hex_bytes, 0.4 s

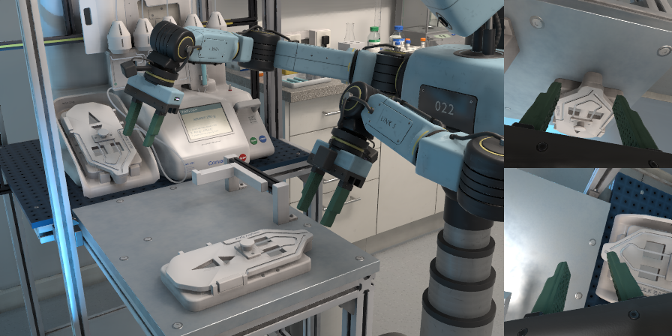R -250 358 1144, -41 91 -12, -82 -30 49, 46. L 101 443 927, -44 87 -24, 49 0 -87, 64. Camera 511, -1 36 93, 100 3 0

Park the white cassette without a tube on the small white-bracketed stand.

A353747A1A7A8E44658EB8008018008008008006BF
